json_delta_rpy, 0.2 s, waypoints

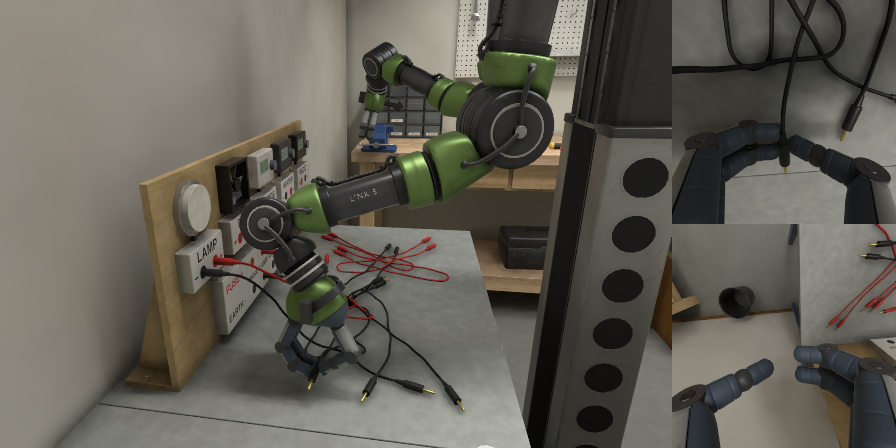R 383 -459 1055, 20 0 -98, 0 100 0, 19, tips 0 -19 129, 12 18 131, -12 18 131. L 361 332 826, 1 6 -100, -98 20 0, 5, tips 0 11 128, 12 -10 130, -12 -10 130. Base. Camera 225 874 1252, 18 -93 -33, -98 -18 -2

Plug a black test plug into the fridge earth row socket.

{"right": {"position": {"x": -0.5, "y": -0.1, "z": 0.0}, "rotation": {"roll": 0.0, "pitch": -0.1, "yaw": 0.0}, "grip": 0.16, "thumb": {"thumb_x": 0.0, "thumb_y": -0.2, "thumb_z": 0.1}, "index": {"index_x": 0.0, "index_y": 0.3, "index_z": 0.1}, "middle": {"middle_x": 0.0, "middle_y": 0.3, "middle_z": 0.1}}, "left": {"position": {"x": -7.9, "y": -38.2, "z": 46.5}, "rotation": {"roll": -0.2, "pitch": -6.0, "yaw": -16.0}, "grip": 0.00, "thumb": {"thumb_x": 0.0, "thumb_y": -9.3, "thumb_z": -5.1}, "index": {"index_x": 0.0, "index_y": 7.2, "index_z": -3.5}, "middle": {"middle_x": 0.0, "middle_y": 8.6, "middle_z": -4.4}}}
